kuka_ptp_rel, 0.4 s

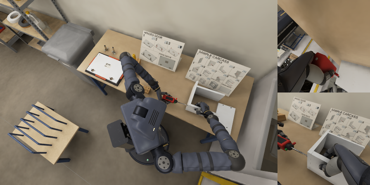R joints 102 23 -133 98 -27 7 153, 489 25 113, -26 31 -91, 65 76 8, 9, tips 15 32 124, 20 57 125, 3 56 125, -13 54 121, -28 52 109. L joints 57 84 -112 125 -2 22 -83, 335 181 95, 70 -71 -2, 55 53 65, 28, tips 38 -27 121, 18 -74 125, 3 -65 123, -12 -65 121, -28 -67 109. Torso joints 720. Base. Camera 39 -175 1282, 5 41 -91, 92 -37 -11

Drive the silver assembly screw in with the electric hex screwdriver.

R: PTP_REL {A1 -0.04, A2 0.03, A3 0.04, A4 -0.05, A5 -0.01, A6 0.05, A7 -0.03}
R: GRIP(0.0)
L: PTP_REL {A1 0.02, A2 -0.03, A3 0.01, A4 -0.01, A5 -0.03, A6 -0.03, A7 0.06}
L: GRIP(12.2)
